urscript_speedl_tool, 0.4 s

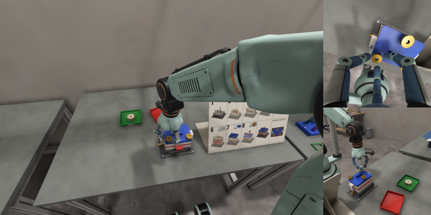R 32 479 312, 0 100 -1, 100 0 1, 34, tips 0 -25 146, 22 13 147, -22 13 146. Base. Camera 619, 0 70 71, 100 0 0

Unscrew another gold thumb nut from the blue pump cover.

speedl(in_tool([0.001, 0.000, 0.027, -0.01, 0.00, 1.42]), a=5)
rq_move(193)
set_thumb([0.000, 0.000, 0.000])
set_index([0.000, 0.000, 0.000])
set_middle([0.000, 0.000, 0.000])
set_base([0.000, 0.000, 0.000])
